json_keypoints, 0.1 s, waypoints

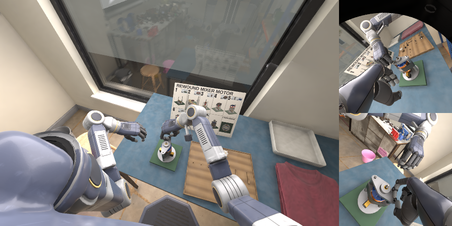R 426 146 135, 0 0 -100, -25 97 0, 0, tips 10 39 106, 26 54 108, 6 45 72, -10 41 64, -22 40 57. L 350 286 154, 10 -18 -98, -46 87 -21, 19, tips 15 -30 125, 21 -64 125, 4 -65 126, -12 -65 122, -28 -67 109. Base. Camera 105 28 764, 60 22 -77, 34 -94 0
{"right": {"points": [426.1, 145.7, 254.8, 428.4, 136.3, 134.8, 423.4, 155.7, 134.8], "thumb": [9.6, 38.7, 105.6], "index": [25.6, 53.9, 108.3], "middle": [6.2, 44.6, 71.8], "ring": [-10.1, 41.2, 64.1], "little": [-21.6, 40.1, 57.4]}, "left": {"points": [337.4, 307.9, 271.6, 340.5, 303.3, 150.1, 358.5, 269.2, 158.2], "thumb": [15.0, -29.9, 124.6], "index": [21.0, -64.0, 125.3], "middle": [4.1, -64.5, 125.5], "ring": [-12.4, -65.2, 121.7], "little": [-27.6, -67.4, 109.5]}, "base": [0.0, 0.0, 0.000]}

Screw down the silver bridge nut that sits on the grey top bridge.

{"right": {"points": [425.7, 146.1, 253.8, 428.4, 135.8, 133.8, 423.6, 155.2, 133.7], "thumb": [17.2, 40.8, 103.9], "index": [20.2, 51.2, 105.7], "middle": [6.2, 44.6, 71.0], "ring": [-10.1, 41.2, 63.3], "little": [-21.3, 40.1, 56.7]}, "left": {"points": [337.6, 307.1, 271.6, 340.6, 302.9, 150.1, 359.0, 269.0, 158.1], "thumb": [15.1, -29.5, 124.7], "index": [21.0, -64.1, 125.3], "middle": [4.1, -64.4, 126.1], "ring": [-12.5, -65.7, 121.7], "little": [-27.5, -67.3, 109.4]}, "base": [0.3, 0.2, 0.000]}
